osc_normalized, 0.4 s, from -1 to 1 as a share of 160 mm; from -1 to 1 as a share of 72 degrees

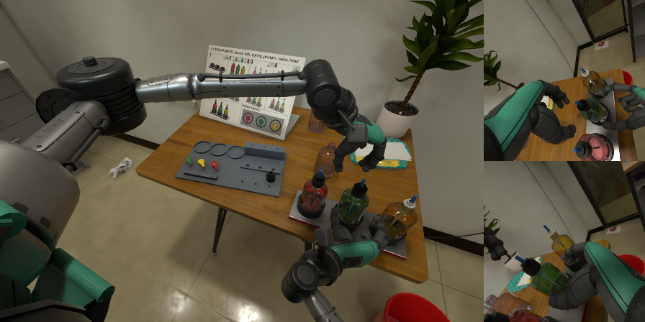R 470 -62 837, 96 11 -26, 11 -99 0, 72, tips 15 1 124, 24 87 126, 7 88 126, -10 42 58, -22 40 52. L 518 -16 950, 3 -1 -100, -55 84 -2, 41, tips 15 -19 124, 24 -75 126, 7 -74 126, -10 -40 66, -21 -39 60. Base. Head 27 39. Camera 129 38 1302, 61 35 -71, 45 -89 -6

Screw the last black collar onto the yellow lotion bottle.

[-0.198, -0.248, 0.005, 0.000, 0.000, 0.000, -0.58, 0.000, 0.022, 0.000, 0.000, 0.000, 0.000, 0.000, 0.000, 0.000, 0.001, -0.019, 0.025, -0.005, 0.011, 0.024, 0.104, 0.487, -0.198, 0.004, 0.011, -0.011, 0.15, 0.000, 0.000, 0.000, 0.000, 0.000, 0.000, 0.000, 0.000, 0.000, 0.000, 0.000, 0.000, 0.000, 0.000, 0.000, 0.000, 0.000, 0.000, 0.000, 0.000]
